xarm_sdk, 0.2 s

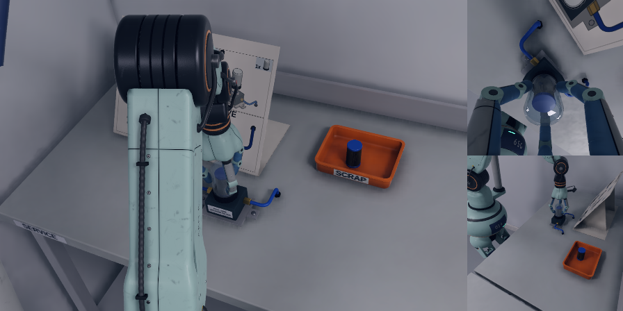R 430 171 96, 0 0 -100, 30 -95 0, 44, tips 0 -32 146, 24 15 146, -26 15 146. Base. Camera -214 -246 917, 61 37 -70, 43 -90 -10
arm.set_servo_cartesian([429.8, 170.9, 95.9, 180.0, -0.1, 17.4])
arm.set_gripper_position(264)
arm.move_thumb(0.0, -31.6, 145.9)
arm.move_index(24.0, 15.3, 146.0)
arm.move_middle(-26.0, 15.4, 146.3)
base.move(0.0, 0.0, 0.0)

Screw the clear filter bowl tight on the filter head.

arm.set_servo_cartesian([427.9, 171.8, 96.0, 180.0, -0.1, 4.4])
arm.set_gripper_position(178)
arm.move_thumb(0.0, -6.8, 135.4)
arm.move_index(-6.5, -2.2, 128.1)
arm.move_middle(2.6, -9.1, 127.3)
